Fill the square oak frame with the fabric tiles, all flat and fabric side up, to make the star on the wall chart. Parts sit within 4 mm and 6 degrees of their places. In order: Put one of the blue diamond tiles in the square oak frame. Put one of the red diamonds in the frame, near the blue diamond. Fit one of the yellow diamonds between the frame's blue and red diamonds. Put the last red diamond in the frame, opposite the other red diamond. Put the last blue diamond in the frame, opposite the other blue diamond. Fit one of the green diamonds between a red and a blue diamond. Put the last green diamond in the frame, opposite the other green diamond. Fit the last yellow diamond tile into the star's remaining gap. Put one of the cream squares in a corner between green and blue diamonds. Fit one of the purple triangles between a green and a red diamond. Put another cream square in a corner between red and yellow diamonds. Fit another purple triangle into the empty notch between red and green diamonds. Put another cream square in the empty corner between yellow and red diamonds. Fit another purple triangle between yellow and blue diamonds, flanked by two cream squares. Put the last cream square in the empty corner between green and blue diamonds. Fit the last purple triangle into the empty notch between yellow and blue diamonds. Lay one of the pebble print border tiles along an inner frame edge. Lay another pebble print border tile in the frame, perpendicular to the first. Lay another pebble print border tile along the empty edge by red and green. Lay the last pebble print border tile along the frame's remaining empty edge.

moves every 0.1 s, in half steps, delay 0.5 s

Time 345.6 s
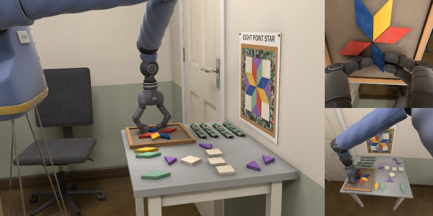C512 R485603614500600501401500483029t500473659i515525660m485525660e503463521

R498460480500494500500
R500460449500484500500
R503468410500472500500e494458415
R506480380498464501500
R507488370498460501500
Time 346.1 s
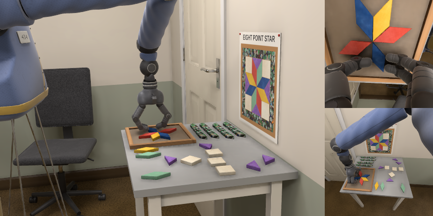C512 R485600613500600501401500483031t500472659i515526660m485526660e503460520

R510494367500458500500e481478374
R509496362498458501500e475478371
R503498359498458501500e467482366
R500500358498458501500e460486366
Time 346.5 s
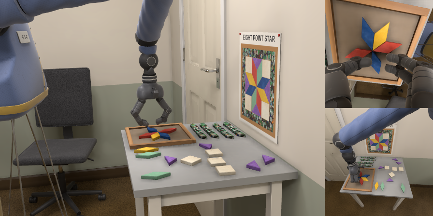C512 R486593599500600501405500468032t500472659i515526660m485526660e502452503

R498502362498458501500e454490371
R496500368498458501500e447492371
R496502368499458498500e439496373
R501502360499458498500e429498375
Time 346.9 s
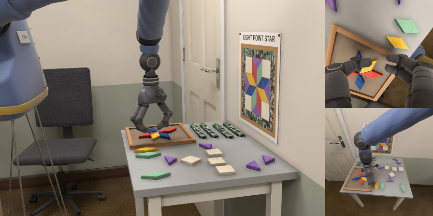C512 R488592568500600501420500439032t500472659i515526660m485526660e496446474

R500504363498460501500e422502376
R502508369498460501500e421508386
R500510398497468499500e436520410
R500508437497480499500e455538431
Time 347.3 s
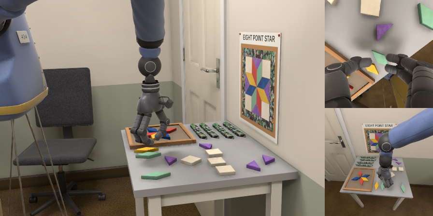C512 R487593538499600501444500417032t500472659i515526660m485526660e484444445

R500508472497490499500e477544460
R500504493e490534478
R498502501e497524490
hold
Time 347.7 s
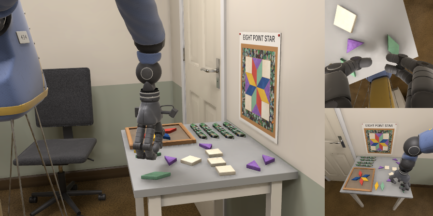C512 R488595508499600501471501404032t500472659i515526660m485526660e468446420

hold
hold
R498512501e496532486
R501526502e497556483
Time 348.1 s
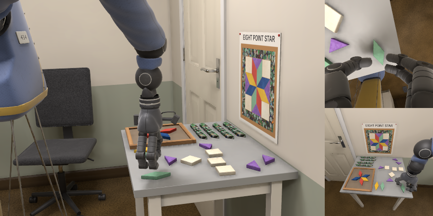C512 R488597502499600500478500402032t500472659i515526660m485526660e464453414

R500530500e494566482
R500526500e493562483
R499518503e493544483
R499510503e493534488
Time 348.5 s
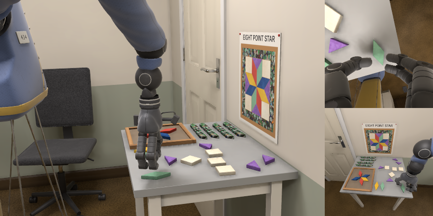C512 R488598502500600500478500403032t500472659i515526660m485526660e464455414

hold
R497500502
hold
hold
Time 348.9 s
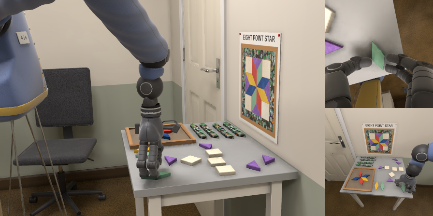C512 R489604502499600500478500403032t500472659i515526660m485526660e464467411

Rt500506500i500495500m500495500
hold
Ri500495500m500495500
Rt500500499i500499499m500499499
Rt500502497i500498498m500498498
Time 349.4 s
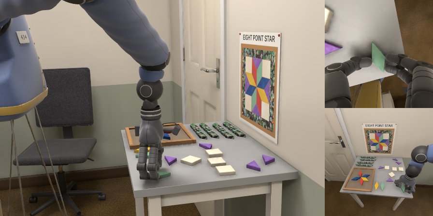C512 R488605502500600500478500403032t500472659i515526660m485526660e463469410

Rt500504497i500497498m500497498
R499496503t500505497
R499490503i500496499m500496499
R498478501
R496462500t500505498
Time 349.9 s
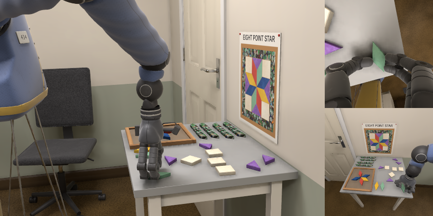C512 R488605502500600500478500403027t500474659i515524660m485524660e463469410

R498452513
R505448532500502500500
R511458566498506501500e542474543
R516478602498512501500e573482585
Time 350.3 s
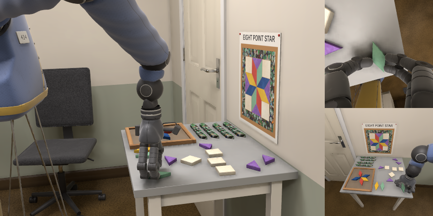C512 R489604502500600500478500403027t500474658i515524660m485524660e463468410

R521490629500514500500e586492607
R519496638500516500500e584504615
R517494639500516500500e577504619
R516494641500516500500e570506623
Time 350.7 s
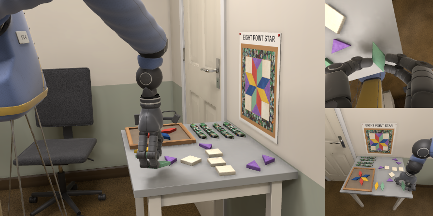C512 R489594506500600500476500403027t500474659i515524660m485523660e467462414

R516494641502516499500e561508627
R515498640502516499500e552512623
R515500640502516499500e544516622
R516500641502516499500e537518627
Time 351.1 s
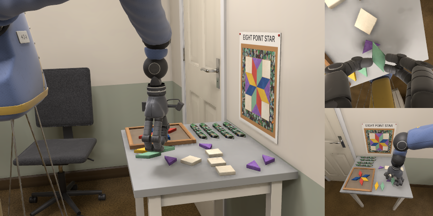C512 R494593534499600500466499406027t500474659i515524660m485523660e486461441

R518502640502516499500e530518626
R515508633502516499500
R512510607502512499500
R506512566501506497500
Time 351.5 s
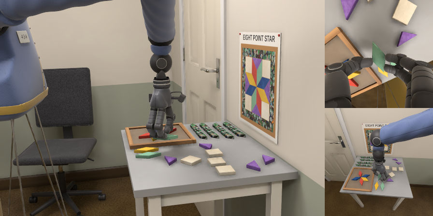C512 R498592564499600499454499411027t500474659i515524660m485523660e498463471

R500510532501504497500
R499504510
R499502503502500499500
R498500501
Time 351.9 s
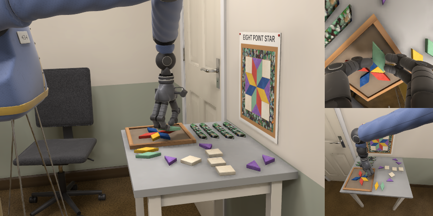C512 R502594594499600500444499417027t500474659i515524660m485523660e504467497

hold
hold
hold
R497508502
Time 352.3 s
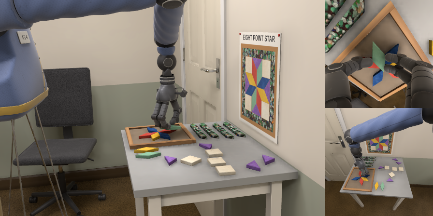C512 R502596600499600500442499419027t500474659i515524660m485523660e504469501

R497516502500498500500
R497518502
R497514502
R495510503
R493504504
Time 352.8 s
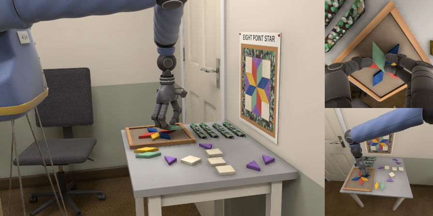C512 R502596601499600500442500419027t500474659i515524660m485523660e504469501

R492500502
R494500501
R496500500
hold
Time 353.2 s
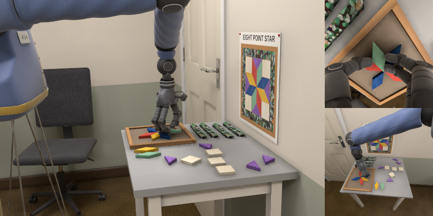C512 R502600601499600500443500418027t500474659i515524660m485523660e505472502

hold
Rt500504499i500497499m500497499
Rt500501500i500499500m500499500
Rt500499500i500501500m500501500
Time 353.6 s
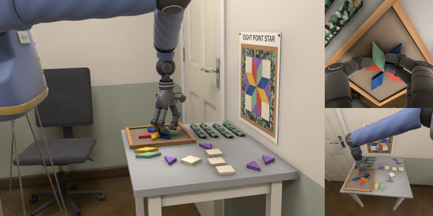C512 R501601601499600500443500418027t500474659i515524660m485523660e505472502

Rt500497500i500502500m500502500
Ri500503500m500503500
Rt500499500
R498496501
R498490501
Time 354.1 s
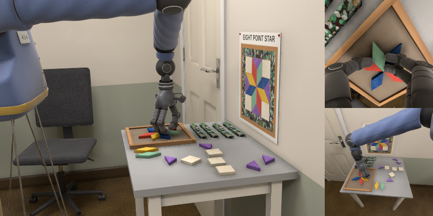C512 R501601601499600500443500418027t500474659i515524660m485523660e505472502

R497482499
R494470490500498500500
R488464475500494500500
R475468443500488500500e492470447
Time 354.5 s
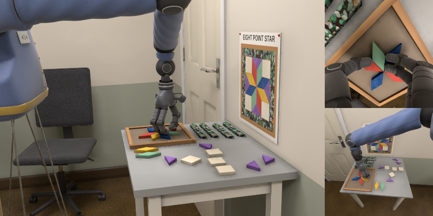C512 R501601601499600500443500418032t500472659i515526660m485526660e505472502

R463478410500482500500
R457488391500478500500
R455496380498476501500
R457498384498476501500e473490391
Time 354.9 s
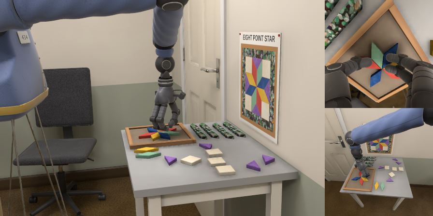C512 R500596598500600500444500417032t500472659i515526660m485526660e504469498

R457498388498476501500e468488394
R454502395498478501500e465498398
R456508405498480501500e465506405
R469510432498486501500
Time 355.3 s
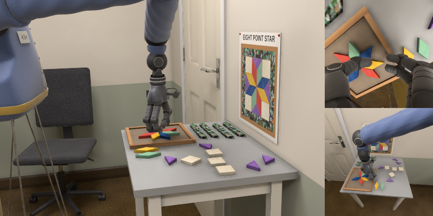C512 R491593575500600501458501409032t500472659i515527660m485526660e500464477

R486510464498492501500
R497508488
R502506499
R499502503
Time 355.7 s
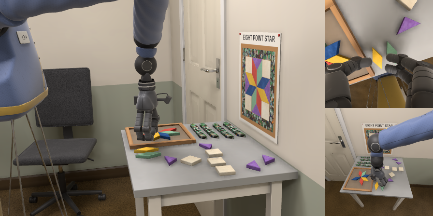C512 R482594552500600501474501403032t500472659i515527660m485526660e493463455

hold
hold
R498498501
R498500501
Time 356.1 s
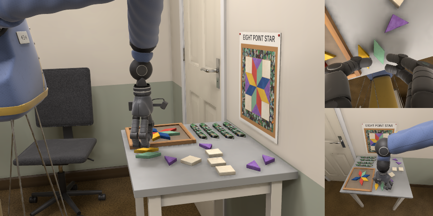C512 R481596547500600500477500403032t500472659i515527660m485526660e491464450

R499512503
R499526503
R499532503
R499526503
R497520502
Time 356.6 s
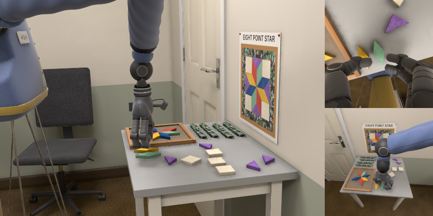C512 R481596546500600500477500403032t500472659i515527660m485526660e491464450

R497514502
R498506501
hold
hold
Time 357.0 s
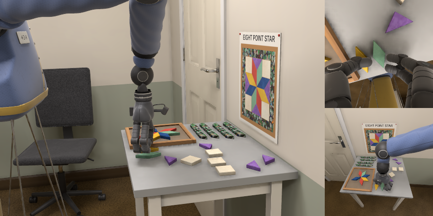C512 R481602547500600500477500403032t500472659i515527660m485526660e492469451

hold
Rt500505501i500495500m500495500
hold
Ri500495500m500495500
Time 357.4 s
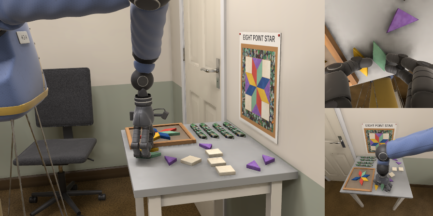C512 R481605547500600500477500403031t500473658i515527660m485526660e492471451

Rt500500499i500499499m500499499
Rt500502498i500497498m500497498
Rt500504497i500496497m500496497
R498498501
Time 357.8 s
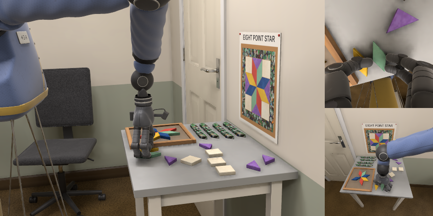C512 R481605547500600501477501403027t500475659i515525661m485525661e492471451

R499494498
R499480498e497482499
R498462501t500505498
R497450511
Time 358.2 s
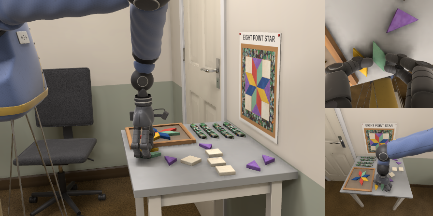C512 R481605547500600501477501403027t500475658i515525660m485524660e492471451

R494448525498504501500
R493458555500510500500
R489476592500516500500e532490590
R488490618498520501500e542500615
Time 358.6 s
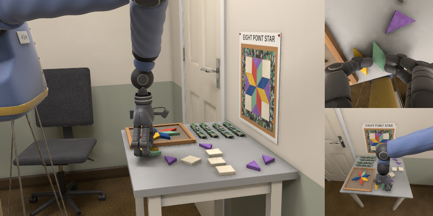C512 R481601546500600500477500403027t500475658i515524660m485524660e492467451

R490496624498522501500e538510619
R492500623500524500500e530516617
R492502628502524499500e524518623
R491504626502522499500e518522617
